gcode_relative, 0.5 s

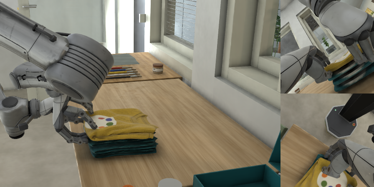R 452 -56 83, 81 -3 -59, -59 2 -81, 30, tips 15 27 134, 25 75 135, 6 73 135, -11 73 132. L 459 68 84, 81 -3 -59, -59 2 -81, 24, tips 16 -34 133, 24 -74 135, 7 -74 135, -12 -73 132. Base. Camera 343 -992 532, 26 91 -33, 96 -27 1

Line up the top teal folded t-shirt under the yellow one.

T1 G91 G1 X0.0 Y0.0 Z0.0 A0.0 B0.0 C0.0 S30.0
T1 M100 (index) 0.2 -2.1 1.6
T2 G91 G1 X0.0 Y0.0 Z0.0 A0.0 B0.0 C0.0 S39.6
T2 M100 (thumb) -1.9 5.1 1.1
T2 M100 (index) 0.0 1.2 0.2
T2 M100 (middle) 0.1 1.3 0.7
